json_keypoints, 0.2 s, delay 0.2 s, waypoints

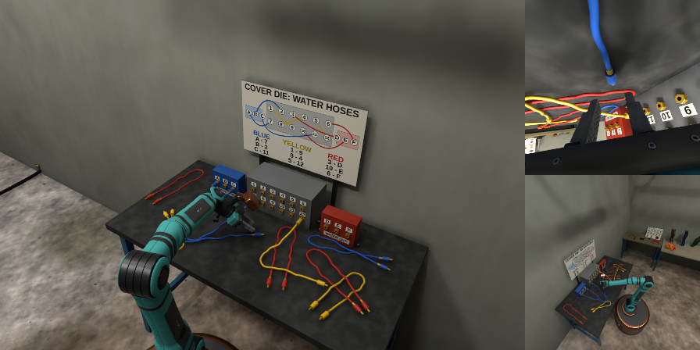R 523 -157 68, 21 -69 -70, 96 29 0, 36. Base. Camera -718 -495 1220, 80 19 -57, 22 -97 0
{"arm": {"points": [497.6, -74.9, 151.3, 496.2, -165.5, 67.8, 549.2, -149.1, 67.6]}, "base": [0.0, 0.0, 0.000]}

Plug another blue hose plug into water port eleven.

{"arm": {"points": [496.5, -74.9, 149.9, 495.6, -165.3, 66.3, 548.6, -148.9, 66.4]}, "base": [0.3, 0.6, 0.000]}
